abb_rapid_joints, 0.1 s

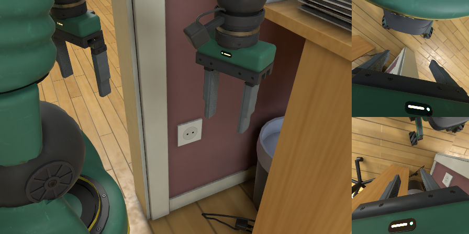R joints 11 2 -1 125 -1 52 -9, 367 -265 650, -1 -1 -100, 4 100 -1, 56. L joints -43 -2 -9 131 -2 50 35, 304 38 647, 2 1 -100, 1 100 1, 110. Torso joints 264. Base. Camera -28 -448 981, 63 47 -61, 60 -80 0
T_ROB_R: MoveAbsJ [10.6,2.3,-1.4,125.4,-0.7,52.5,-9.1], vmax, fine, tool0;
T_ROB_R: g_MoveTo 56.1;
T_ROB_L: MoveAbsJ [-43.5,-2.1,-9.3,131.1,-1.8,50.2,34.9], vmax, fine, tool0;
T_ROB_L: g_MoveTo 110.0;
Set_torso [264.4];
Set_base [0.0,0.0,0.0];

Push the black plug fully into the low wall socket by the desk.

T_ROB_R: MoveAbsJ [10.3,1.9,-1.7,125.0,-0.7,53.2,-9.2], vmax, fine, tool0;
T_ROB_L: MoveAbsJ [-44.2,-2.6,-10.0,130.6,-1.9,51.2,35.0], vmax, fine, tool0;
Set_torso [247.2];
Set_base [-0.1,-0.1,0.0];
